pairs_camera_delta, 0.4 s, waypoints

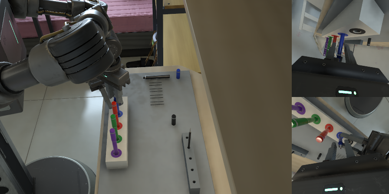R -101 -1 1024, 4 71 70, -77 -42 48, 26. L -104 21 1059, 41 88 -23, 89 -34 29, 29. Base. Camera 1742, -4 -72 -70

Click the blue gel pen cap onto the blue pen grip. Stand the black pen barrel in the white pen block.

R: position x=+0 y=-6 z=-4 rotation rx=+0.0 ry=+0.0 rz=+0.1 | L: position x=-4 y=-6 z=+2 rotation rx=+1.9 ry=+1.1 rz=+2.3
